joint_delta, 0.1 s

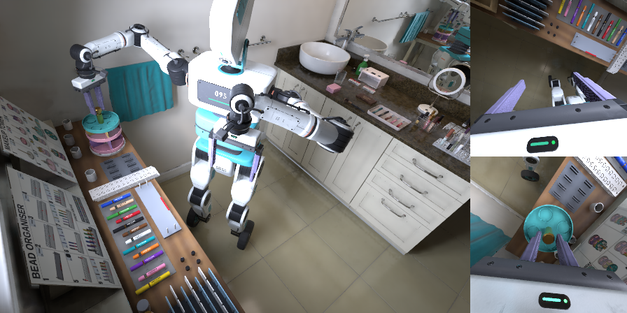R joints 68 117 -67 111 -80 90 -94, 236 -569 223, 0 0 -100, 100 -2 0, 40. L joints 109 40 -79 103 111 -108 68, 407 169 354, 0 0 -100, 0 -100 0, 128. Torso joints 400. Base. Camera 969 349 961, -70 -22 -68, -39 92 10

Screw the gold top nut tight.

R503496498497499505223500 B500500500
